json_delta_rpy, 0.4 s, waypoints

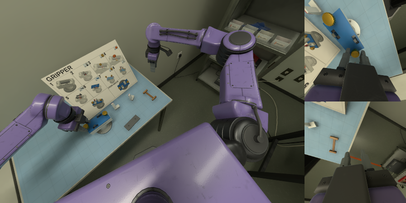R 583 -269 146, 0 0 -100, 77 -64 0, 34. L 397 199 115, 0 0 -100, -89 45 0, 33. Camera 110 -29 628, 45 -22 -87, -44 -90 0

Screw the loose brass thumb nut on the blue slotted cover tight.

{"right": {"position": {"x": 0.0, "y": 0.0, "z": -0.1}}, "left": {"position": {"x": 0.1, "y": 0.4, "z": -0.7}, "rotation": {"roll": -0.1, "pitch": 0.0, "yaw": 58.2}}}
